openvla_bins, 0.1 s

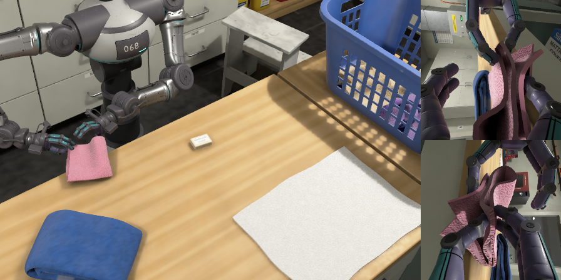R -378 20 1428, 98 21 6, 19 -68 -71, 1, tips 0 -6 97, 8 8 99, -8 6 99. L -346 6 1429, -62 64 -46, 4 61 79, 60, tips 0 36 96, 8 -35 97, -8 -35 97. Camera 1076, 5 -70 -71

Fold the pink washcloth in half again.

128 128 128 128 128 128 0 128 128 128 128 128 128 128 128 128 128 128 128 128 128 128 171 128 126 128 128 130 128 128 131 128
